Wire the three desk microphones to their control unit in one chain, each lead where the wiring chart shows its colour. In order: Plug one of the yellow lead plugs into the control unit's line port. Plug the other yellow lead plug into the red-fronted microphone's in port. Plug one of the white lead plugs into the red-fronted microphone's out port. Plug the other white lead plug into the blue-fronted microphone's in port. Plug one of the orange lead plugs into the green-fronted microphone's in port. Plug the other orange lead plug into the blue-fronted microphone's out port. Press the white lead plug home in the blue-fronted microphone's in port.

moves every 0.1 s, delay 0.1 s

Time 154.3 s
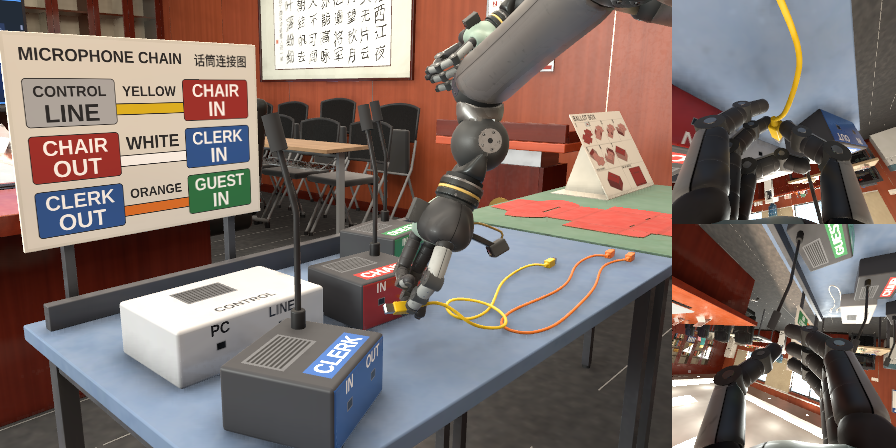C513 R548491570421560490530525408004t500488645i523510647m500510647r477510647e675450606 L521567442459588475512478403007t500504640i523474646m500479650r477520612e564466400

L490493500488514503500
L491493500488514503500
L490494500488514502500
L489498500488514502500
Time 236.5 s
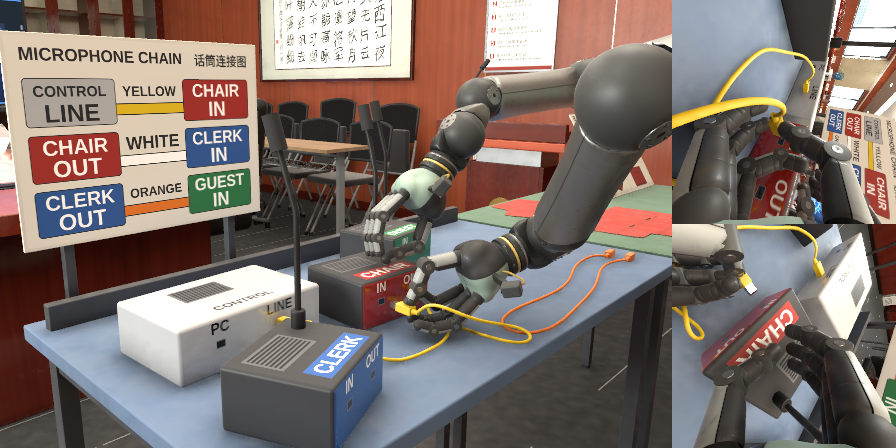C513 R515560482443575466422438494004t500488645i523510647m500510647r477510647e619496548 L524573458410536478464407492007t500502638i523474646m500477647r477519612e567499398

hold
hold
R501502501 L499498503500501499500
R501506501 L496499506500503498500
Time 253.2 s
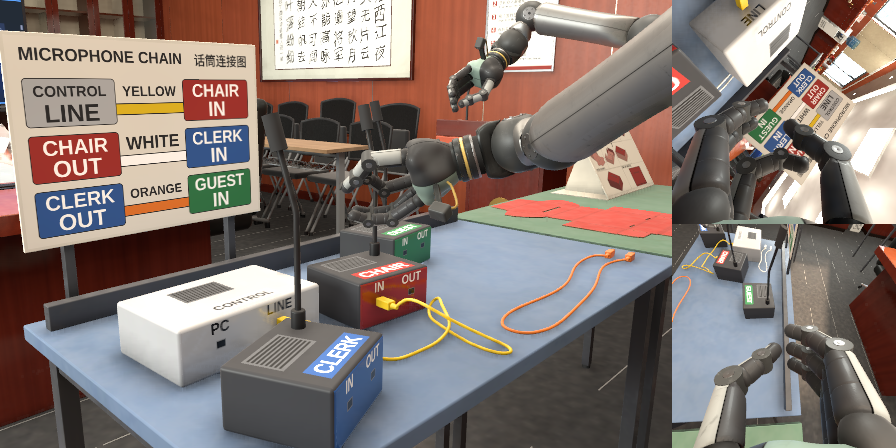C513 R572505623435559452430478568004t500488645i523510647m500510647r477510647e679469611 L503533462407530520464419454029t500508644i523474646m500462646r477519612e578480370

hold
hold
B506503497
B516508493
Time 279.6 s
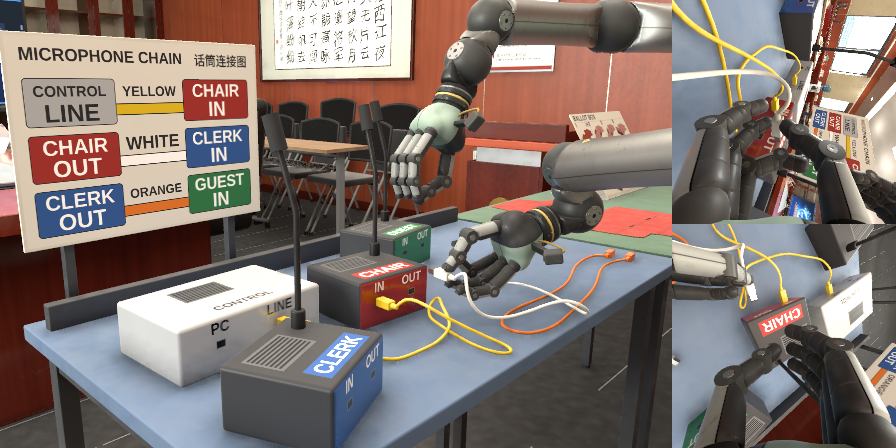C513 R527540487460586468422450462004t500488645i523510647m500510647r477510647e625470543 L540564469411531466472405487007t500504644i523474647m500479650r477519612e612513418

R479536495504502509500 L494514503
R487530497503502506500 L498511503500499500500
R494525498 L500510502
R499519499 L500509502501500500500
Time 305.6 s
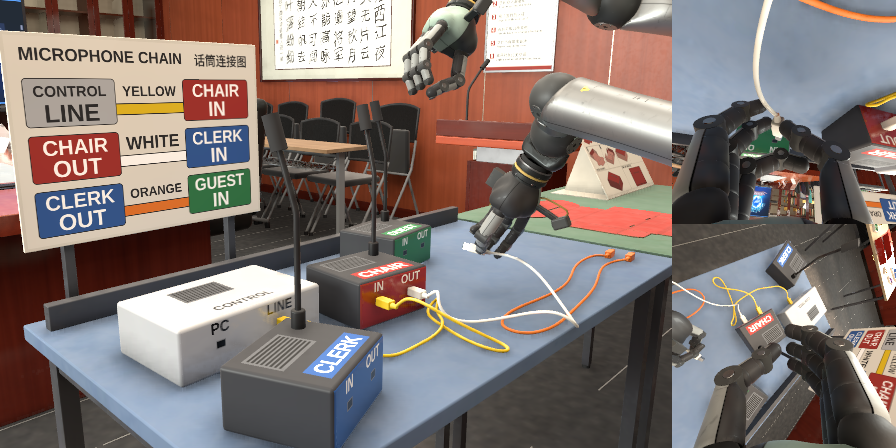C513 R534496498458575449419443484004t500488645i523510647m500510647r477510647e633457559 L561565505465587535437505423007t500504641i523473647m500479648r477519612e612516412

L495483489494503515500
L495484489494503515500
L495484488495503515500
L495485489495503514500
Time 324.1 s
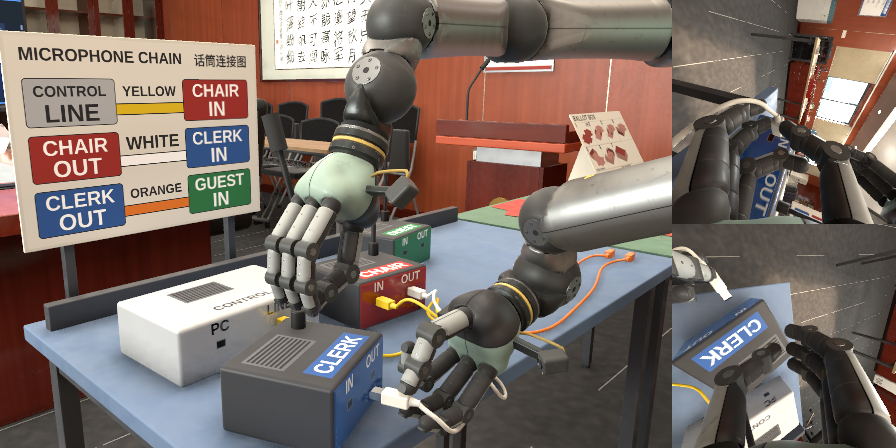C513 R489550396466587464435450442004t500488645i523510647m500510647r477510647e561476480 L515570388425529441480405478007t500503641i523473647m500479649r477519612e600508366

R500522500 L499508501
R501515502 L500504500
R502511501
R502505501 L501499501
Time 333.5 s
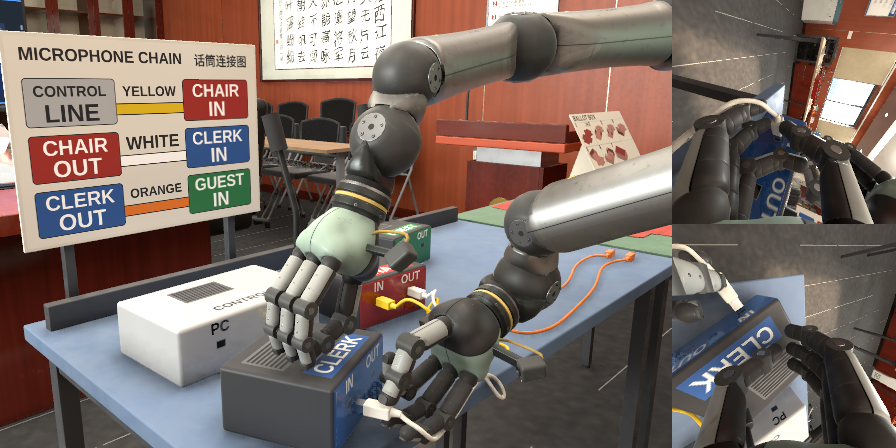C513 R488562396463587466436450442003t500489644i523510647m500510647r477510647e563483475 L510573390426533441477406476007t500503641i523473647m500479649r477519612e598506371

hold
hold
Rt500488504
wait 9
Rt500489504
hold
hold
hold
hold
hold
hold
Rt500490504
hold
hold
hold
hold
hold
hold
hold
Rt500490504
hold
hold
hold
hold
L500500500
L499501501
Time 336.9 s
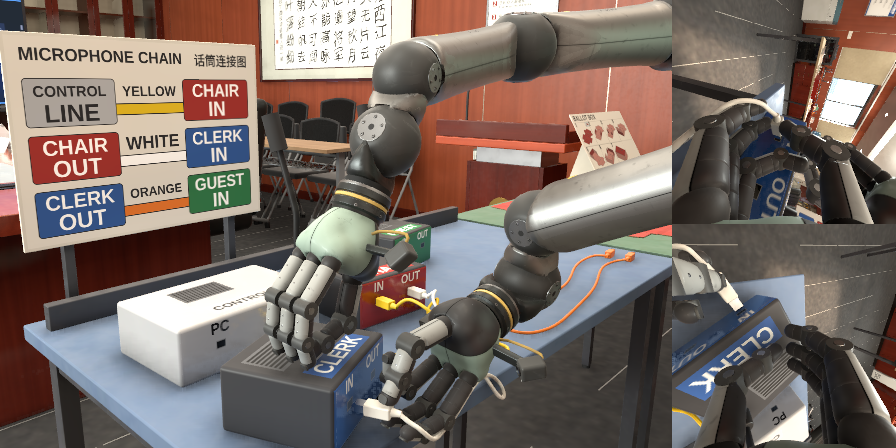C513 R488562396463587466436450442003t500489644i523510647m500510647r477510647e563483475 L510573390426533441477406476007t500503641i523473647m500479649r477519612e598506371

L499501501
L498500501
L497500501
L497500501
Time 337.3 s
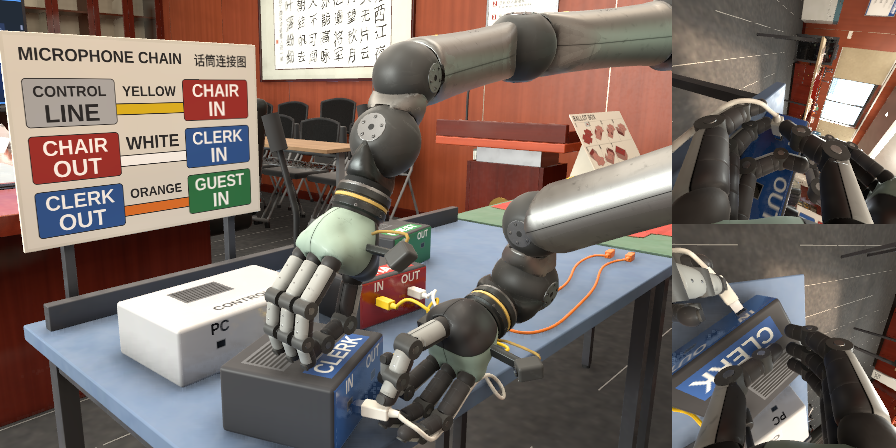C513 R488562396463587466436450442003t500489644i523510647m500510647r477510647e563483475 L510573390426533441477406476007t500503641i523473647m500479649r477519612e598506372

Rt500491504 L497500501
L496499501
L497499501
hold
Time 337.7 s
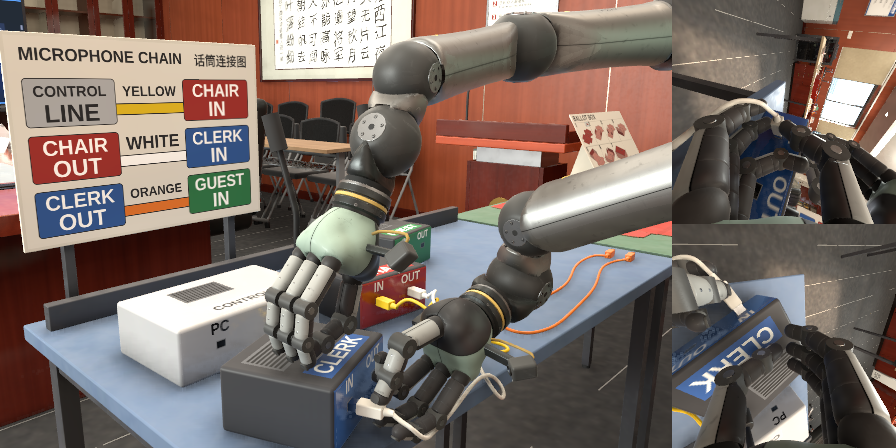C513 R488562396463587466436450442003t500489644i523510647m500510647r477510647e563483475 L508573391426533441477406476007t500503641i523473647m500479649r477519612e598505374

hold
Rt500490504
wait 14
L499500500
L498499501
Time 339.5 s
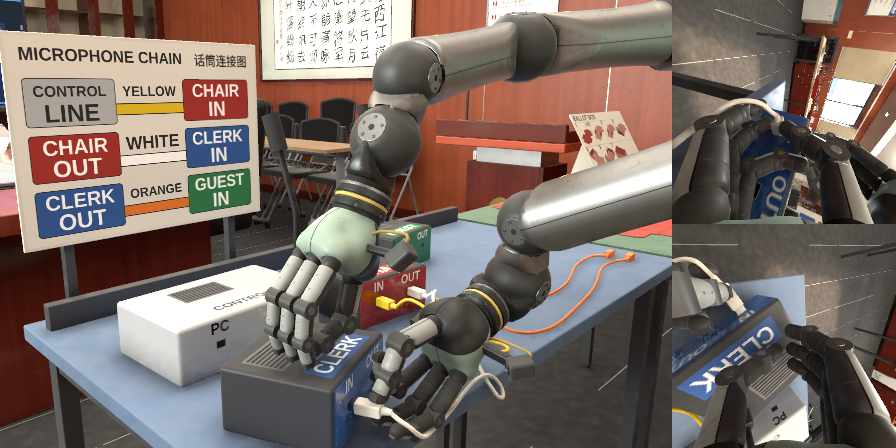C513 R488562396463587466436450442003t500490644i523510647m500510647r477510647e563483475 L508573391426533441477406476007t500503641i523473647m500479649r477519612e597505374

Rt500489503 L497499501
hold
L498500500
L498500501
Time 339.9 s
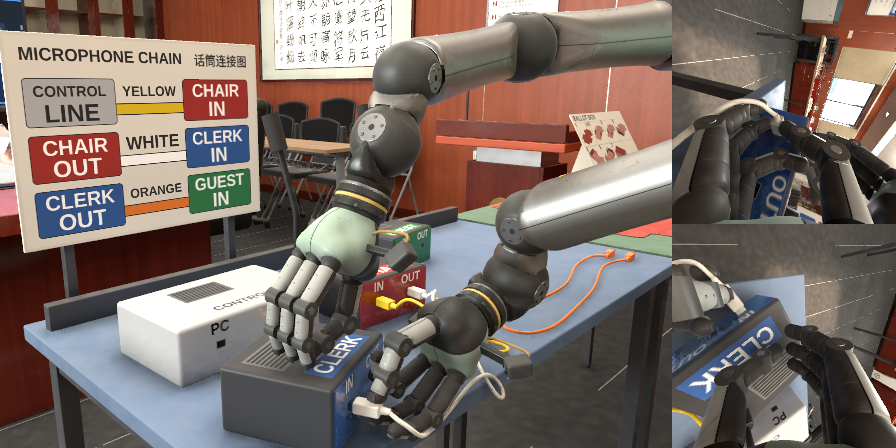C513 R488562396463587466436450442003t500489644i523510647m500510647r477510647e563483475 L508573391426533441477406476006t500503640i523473647m500479649r477519612e597505375

Rt500490504
hold
hold
Lt500503502m500489500
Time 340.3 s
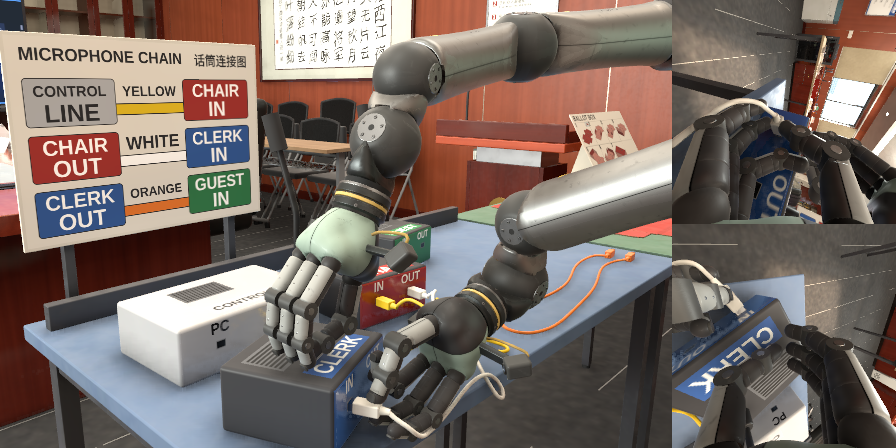C513 R488562396463586466436450442003t500489644i523510647m500510647r477510647e563483475 L507573391426533441477406476006t500503640i523473647m500479649r477519612e597505375

Lt500505503
Lt500506503m500489500
Lm500492500
Rt500490505 Lt500501500m500498500
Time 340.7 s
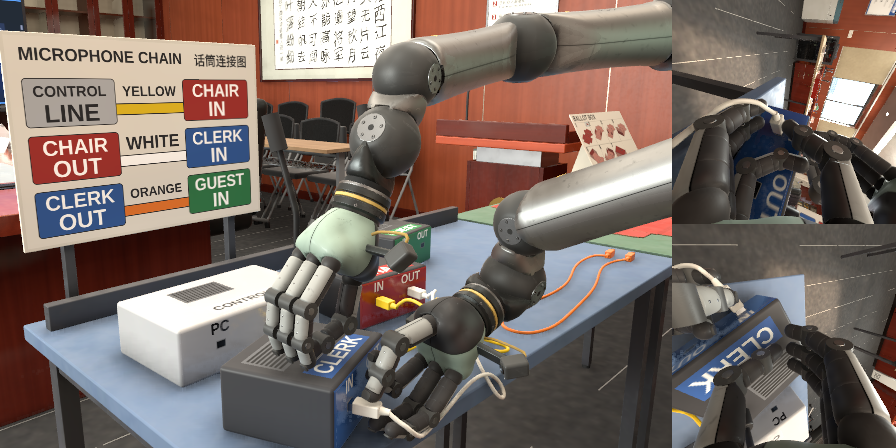C513 R488562396463587466436450442003t500489644i523510647m500510647r477510647e563483475 L507573392426533441477406476021t500507643i523473647m500468649r477519612e597505376

Lm500500499
Lt500499501
Lt500500501m500501499
Rt500490504 Lm500500499
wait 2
R501506500 L503500497499499499500
R501505500 L506500495498498498500
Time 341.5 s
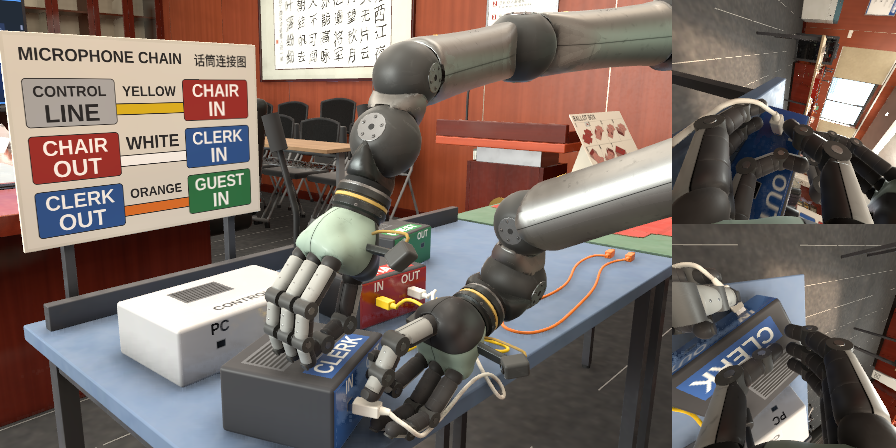C513 R488562396463587466436450442003t500489645i523510647m500510647r477510647e563483475 L507573392426533441477406476023t500508644i523473647m500467647r477519612e597505376

L507500495497497498500
L507500496498497498500
L505500497
hold
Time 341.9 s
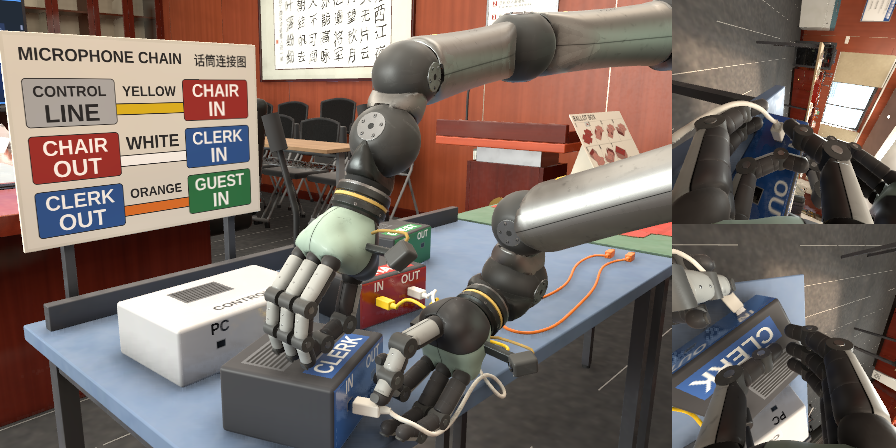C513 R488562396463587466436450442003t500489645i523510647m500510647r477510647e563483475 L509573390429533437475406478023t500508644i523474647m500467647r477519612e598507376

Rt500491503
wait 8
Rt500492503
hold
hold
Rt500492502
hold
hold
hold
Rt500492503
hold
hold
hold
Rt500492504
hold
hold
R501505501
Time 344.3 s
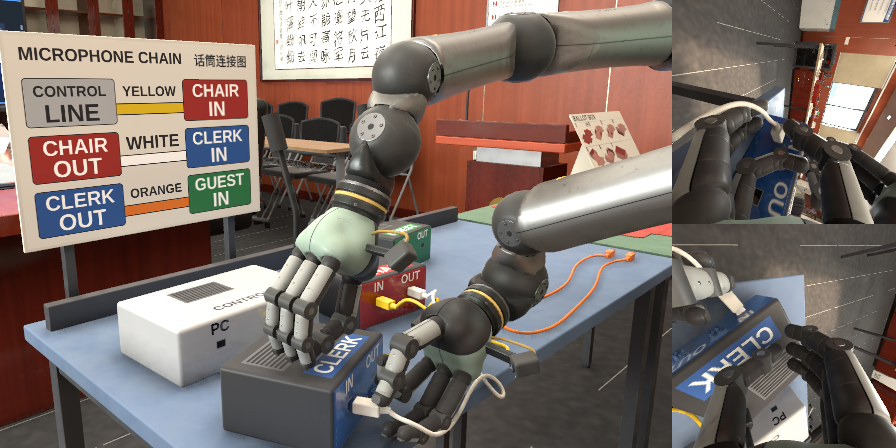C513 R488562396463587466436450442003t500489645i523510647m500510647r477510647e563483475 L510573390430533437476406478023t500508644i523474647m500467647r477519612e598508375

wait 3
L501500500499500500500
hold
hold
L503499498
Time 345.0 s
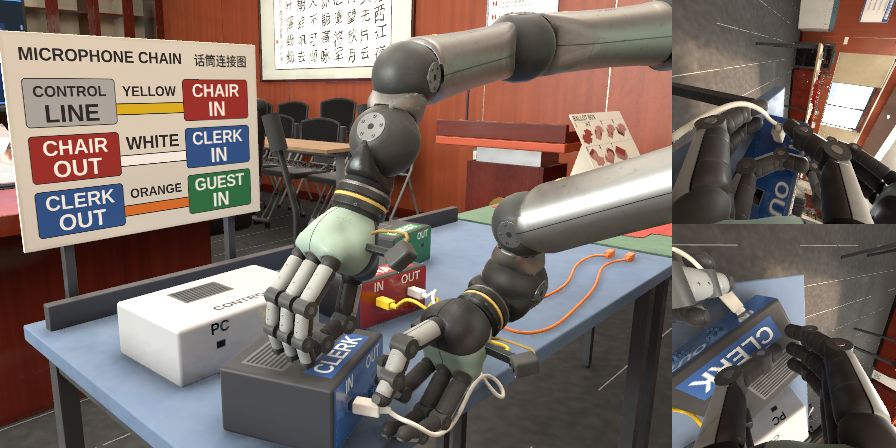C513 R488562396463587466436450442003t500489645i523510647m500510647r477510647e563483475 L509573390430532437476405479023t500508644i523474647m500467647r477519612e598508376

L504500498
hold
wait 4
Lt500495498m500511500
L501499499m500509501
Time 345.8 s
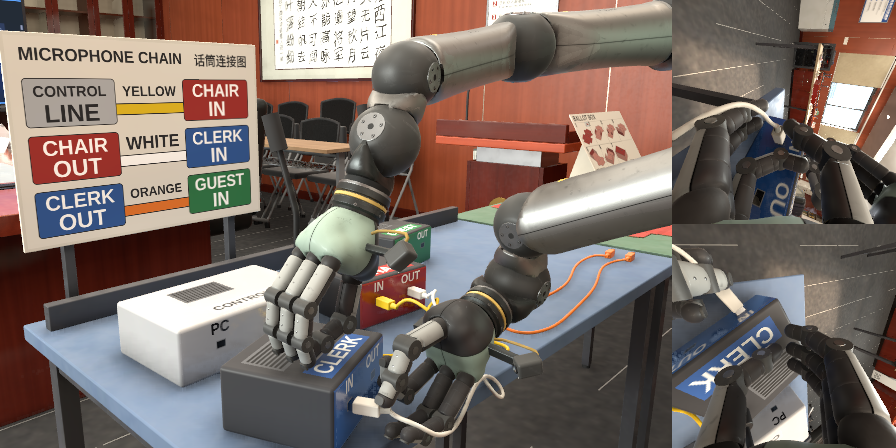C513 R488562396463587466436450442003t500489645i523510647m500510647r477510647e563483475 L510573389430532437476405479023t500508644i523474647m500467647r477519612e598508375

Lm500509501
Lm500510500
Lm500511499
Rt500493503 Lt500499499m500510499
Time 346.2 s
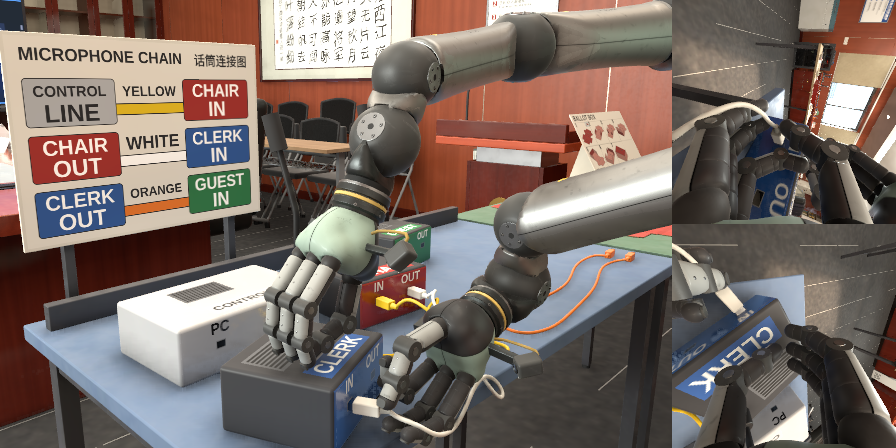C513 R488562396463587466436450442003t500489645i523510647m500510647r477510647e563483475 L510573389430532437476405479007t500504642i523474647m500479648r477519612e598508375

Lt500498499
Lt500497498
Lt500496496
Lt500495497m500510497
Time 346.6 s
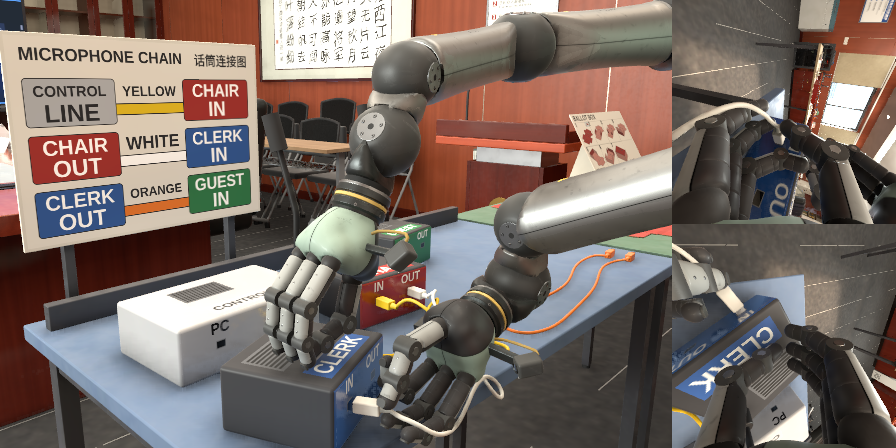C513 R488562396463587466436450442003t500489645i523510647m500510647r477510647e563483475 L510573389430532437476405479004t500504642i523474646m500483648r477519612e598508375

Lt500495497m500515495
Rt500492503 Lt500494498m500516494
Lm500516494
L500500499t500493499
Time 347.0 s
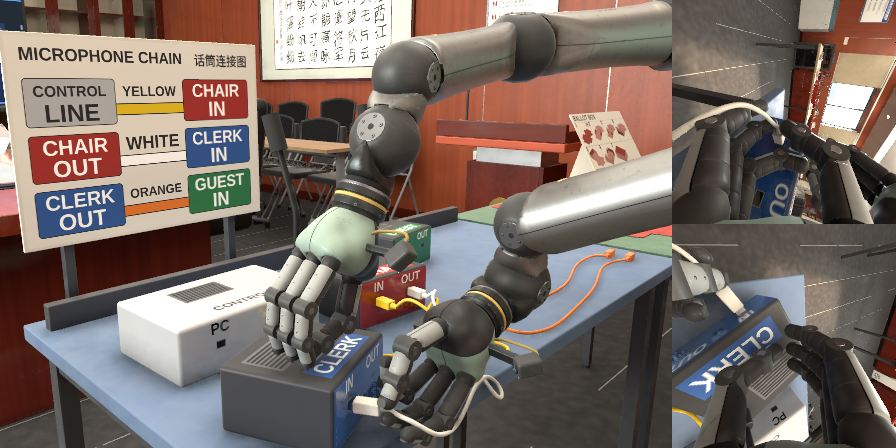C513 R488562396463587466436450442003t500489645i523510647m500510647r477510647e563483475 L510573389430533437476405479002t500504642i523474646m500485648r477519612e598508375

L499501499
L498501499
L497500500
L496500501
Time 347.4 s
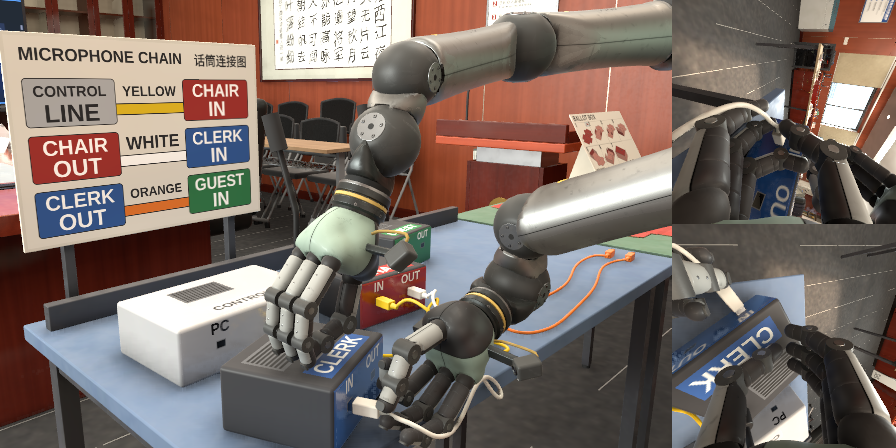C513 R488562396463587466436450442003t500489645i523510647m500510647r477510647e563483475 L510574389430532437476405479001t500503643i523474646m500484648r477519612e598508375

L495499502
L493499503
L492500504t500500498m500508497
L493500505t500500496m500512495
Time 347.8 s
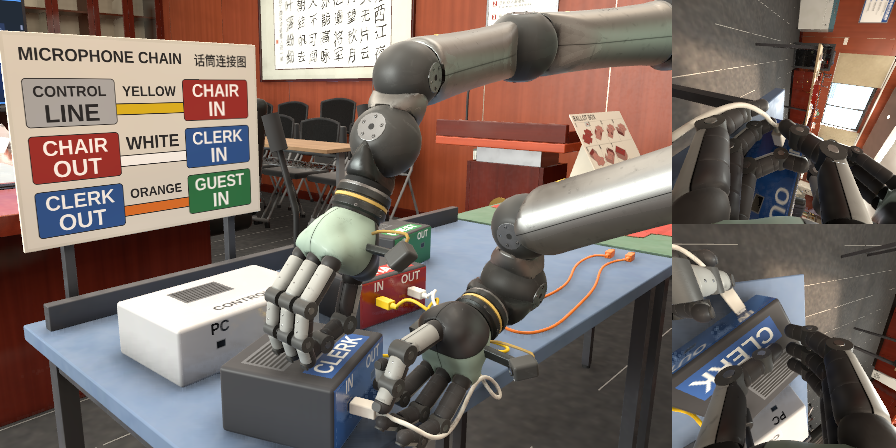C513 R488562396463587466436450442003t500489645i523510647m500510647r477510647e563483475 L509574389430532437475405479001t500503643i523474646m500484648r477519612e598507377

L493500505t500500495m500515494
L493500505m500516494
L493499505t500497499m500516494
Lt500494501m500515494
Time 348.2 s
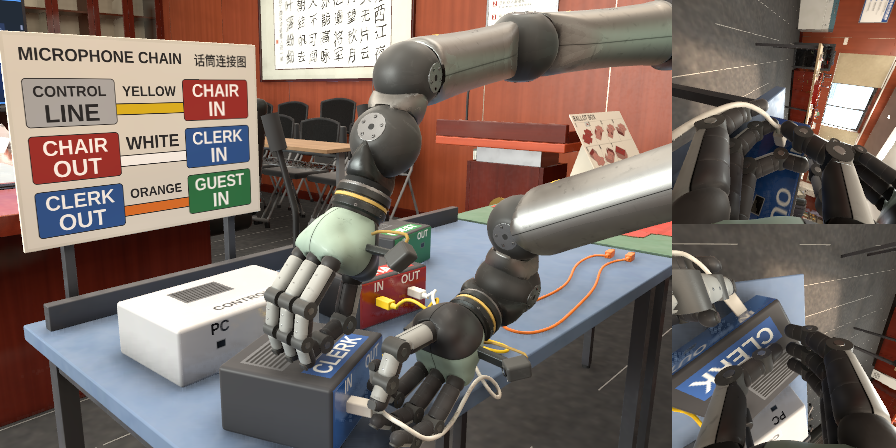C513 R488562396463586466436450442003t500489645i523510647m500510647r477510647e563483475 L507574389430532436475405479001t500505639i523474646m500487647r477519612e598507379

L495498505
hold
Rt500491503
hold
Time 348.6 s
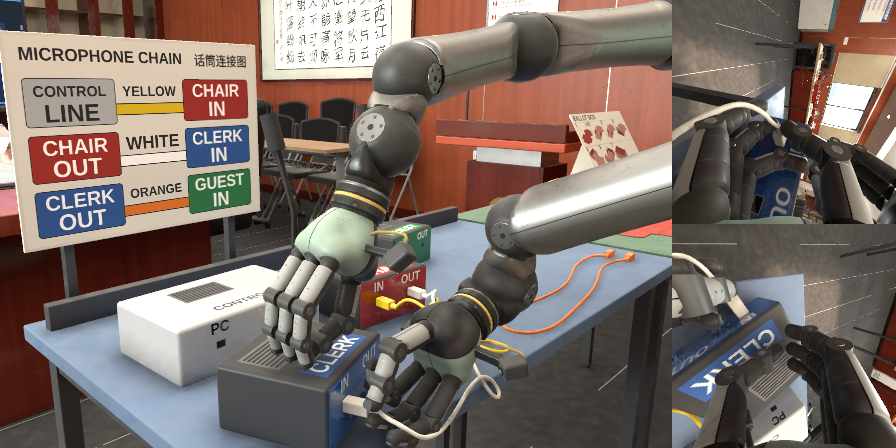C513 R488562396462586466436450442002t500490644i523510647m500510647r477510647e563483475 L507574389430532436475405479001t500504641i523474646m500486648r477519612e597507379

Lm500505498
Lm500507497
L498500504m500511496
Rt500490503 L501500503m500515494
L502500502m500516494
L503500501
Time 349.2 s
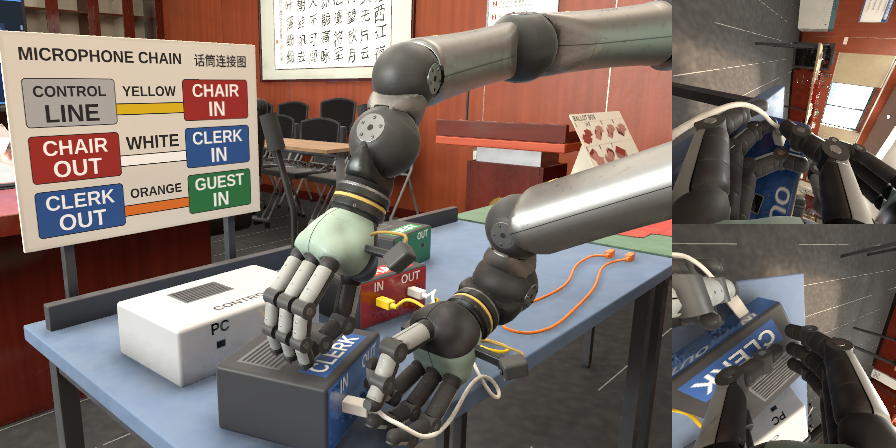C513 R488562396463586466436450442002t500490644i523510647m500510647r477510647e563483475 L507574389430532437476405479001t500504642i523474646m500485648r477519612e597507379

L504499500
L505499500
L504500500500500500500
Rt500489504 Lm500504498
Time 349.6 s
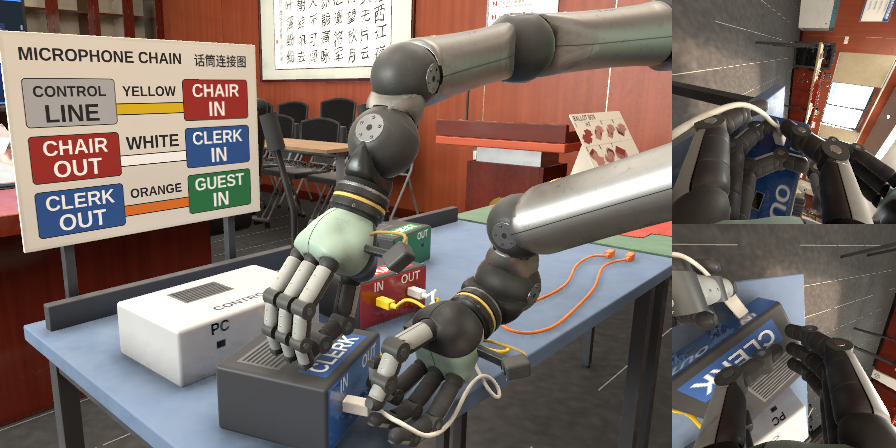C513 R488562396463586466436450442002t500490644i523510647m500510647r477510647e563483476 L507574390429532437476405478001t500504642i523474646m500486648r477519612e598507377

Lt500495499m500506497
Lt500496500m500508496
Lm500510495
Lt500497501m500512495
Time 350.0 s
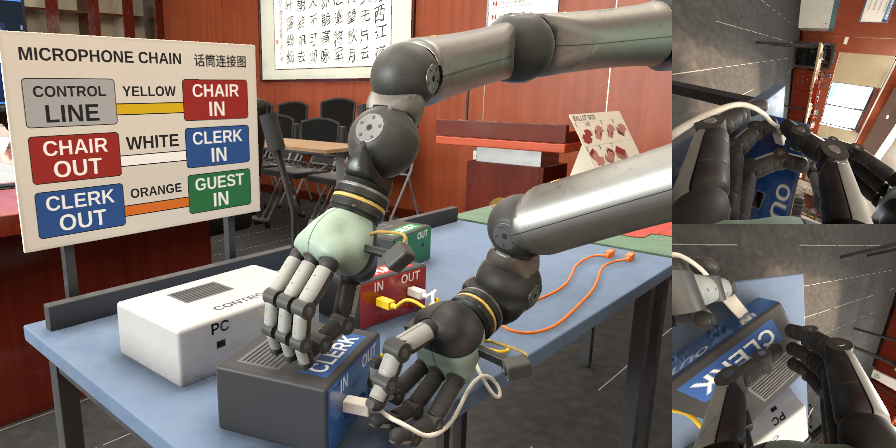C513 R488562396463586466436450442003t500490644i523510647m500510647r477510647e563483476 L508574390429532437476405478001t500504643i523474646m500485648r477519612e598507377

Rt500489504 Lm500514494
L501499499
L499499500
L497500502
Rt500489504 L496501503m500506497
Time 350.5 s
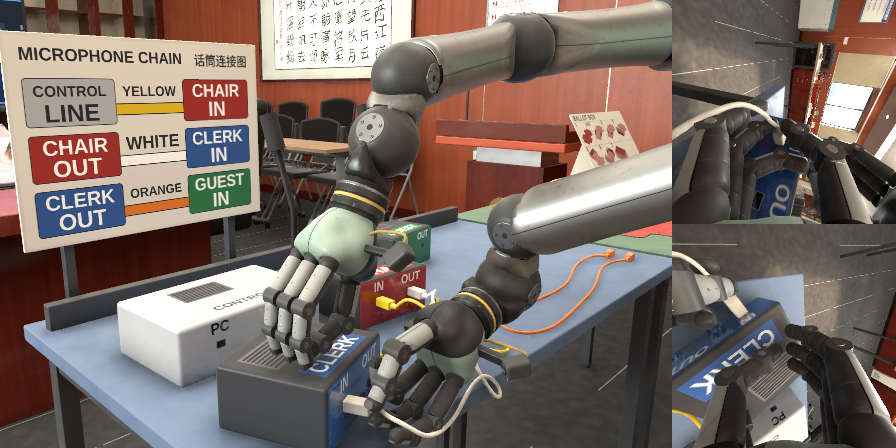C513 R488562396463586466436450442003t500489644i523510647m500510647r477510647e563483476 L507574390430532437476405478001t500504644i523474646m500485648r477519612e598507378

Lt500497500m500509496
L497500503m500511495
L499500503m500513494
L500500502m500516494
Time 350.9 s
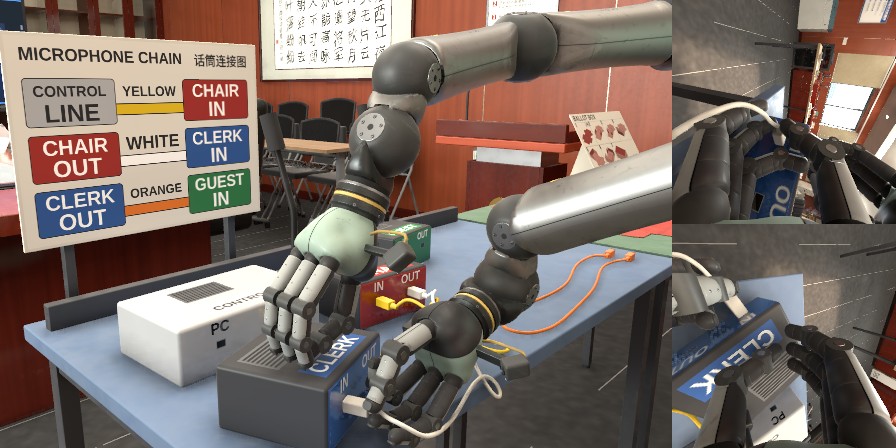C513 R488562396462586466436449442003t500489645i523510647m500510647r477510647e563483475 L507574390430532436476405479001t500504645i523473646m500485648r477519612e598507379

L500501502
hold
hold
Lt500505498m500490500
Lt500508497
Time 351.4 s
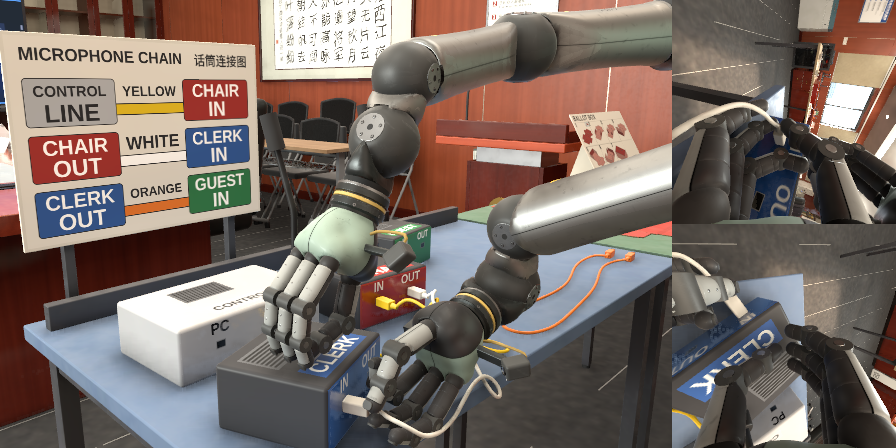C513 R488562396462586466436450442003t500489645i523510647m500510647r477510647e563483475 L507574390430532437476405479001t500504645i523474646m500486648r477519612e598507378

Lt500509496
Lt500509496m500488500
Lt500505499m500487500
Lt500498502m500488500
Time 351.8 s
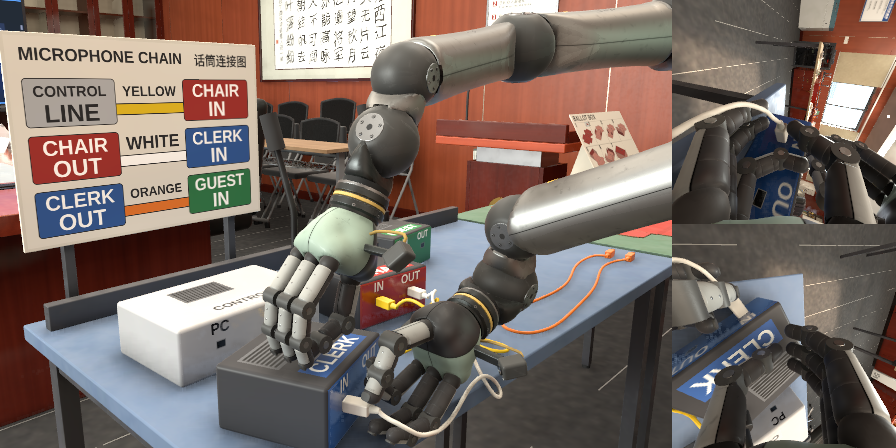C513 R488562396463586466436450442003t500489644i523510647m500510647r477510647e563483475 L507574391429532437476405479023t500513641i523474646m500473648r477519612e598507379

Lt500495503m500489499
Lt500494502m500490498
Lm500489498
Lm500487499
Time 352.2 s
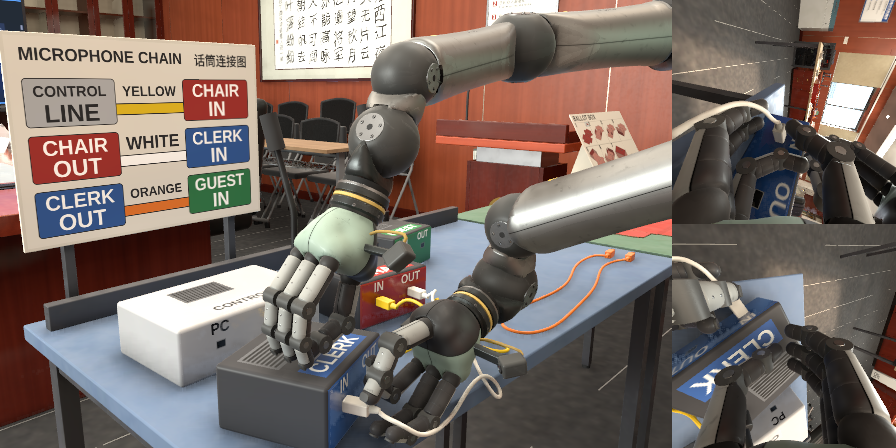C513 R488562396463586466436450442003t500489644i523510647m500510647r477510647e563483475 L507574390429532437476405478024t500510643i523474646m500469647r477519612e597507379

R503505501 L502501500m500483501
Lm500483500
R503503501 Lm500483500
R504496502 Lm500483500
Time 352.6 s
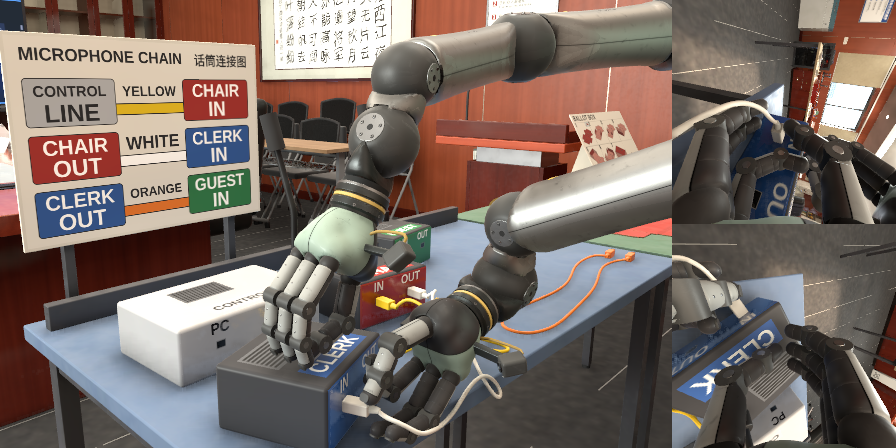C513 R488562396463586466436450442003t500489644i523510647m500510647r477510647e563483475 L507573390429532437476405478025t500508644i523473646m500466647r477519612e597507379

R505486502 L503502502
R504473503500500499500 L507500508m500483500
R505463502498499498500t500503499 L513497515m500483500
R509456503496498496500t500507498 L517489522
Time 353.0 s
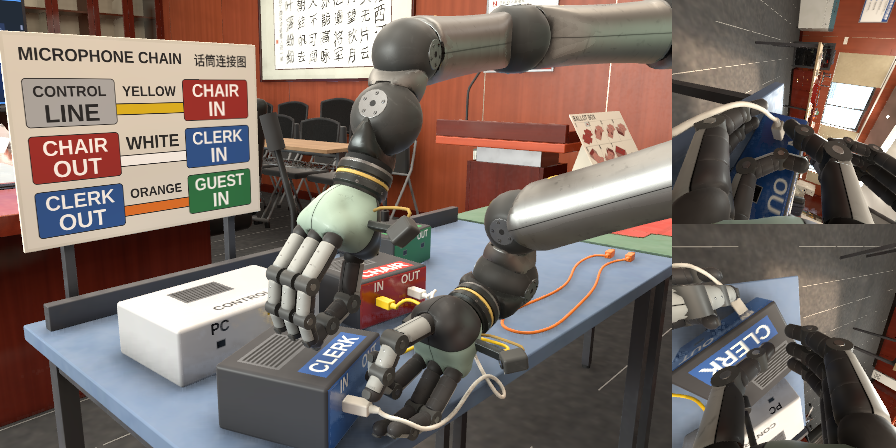C513 R489554396464587466435450442012t500480648i523510647m500510647r477510647e562480478 L508573392430532437476405478029t500508644i523473647m500461648r477519612e598507378

R514452504494498493500t500508497e497477515 L517479525m500490499
R516448505493498492500e497476517 L512465519500500500500m500503500e502502505
R517448506493498492500e499478516 L507457509501501500500m500510499e502504492
R518450505493497492500 L506465500503505498500m500511499e506506474
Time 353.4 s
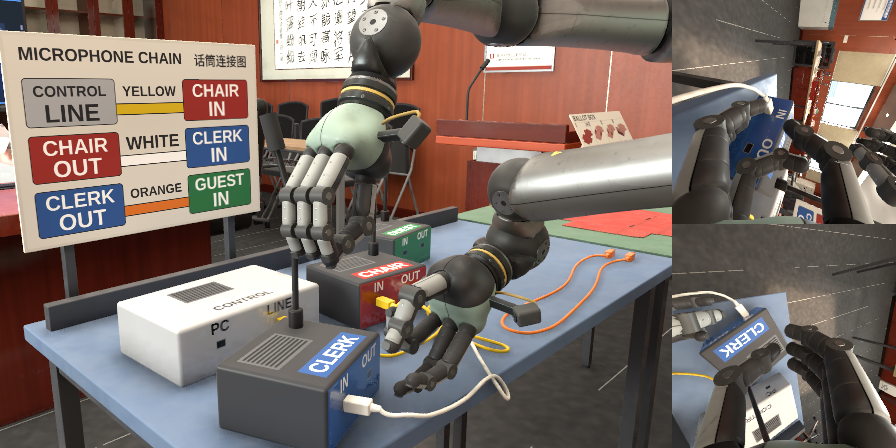C513 R495533398473586457432451445005t500487645i523510647m500510647r477510647e560470486 L513561401429533438475406478038t500508644i523473647m500452648r477519612e599510379

R520451503493496492500 L509478494504509496500e508503464
R526454501494495493500 L511486492506512495500m500504500e509496458
R531457500495494494500 L513491492507514494500m500502500e509487455
R530462501497495494500 L513492493508515494500e507475454
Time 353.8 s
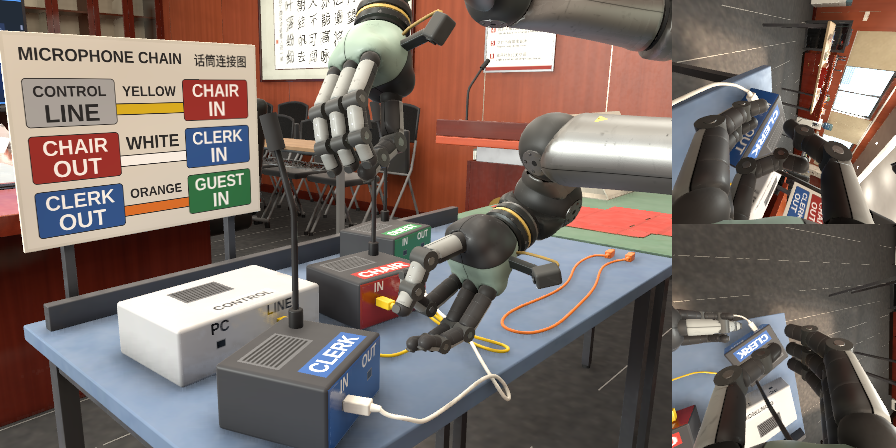C513 R502514399483584448431452446004t500488645i523510647m500510647r477510647e560462495 L515553399424541449467409475030t500508644i523473646m500461647r477519612e603512364

R527466503498496495500e503483505 L512493494508515494500
R523473505499497496500e504481508 L512494494508514493500
R518482507500498497500e503484506 L512495495508514493500
R511490505e502490503 L511494495508515493500
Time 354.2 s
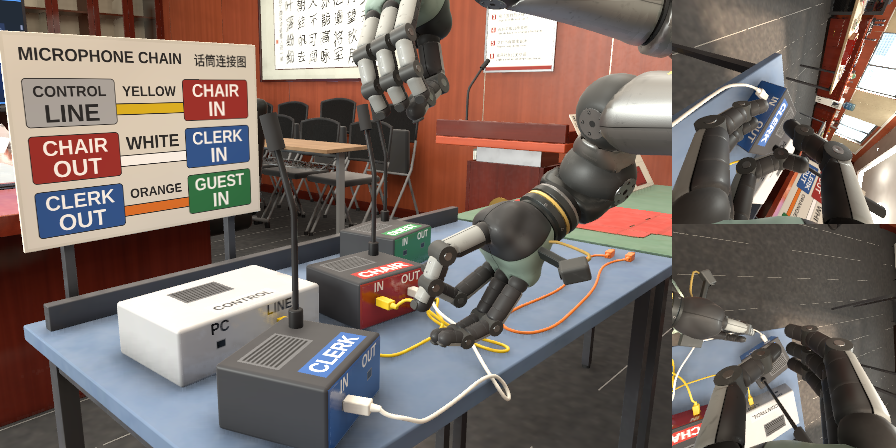C513 R515499400493583444431455443004t500488645i523510647m500510647r477510647e561455500 L521551397420554474452416474029t500508644i523474646m500462647r477519612e606501345

L510493495507514494500
R502500500500499500500 L509494496506512495500
L507496497505509496500
L504497499503505498500
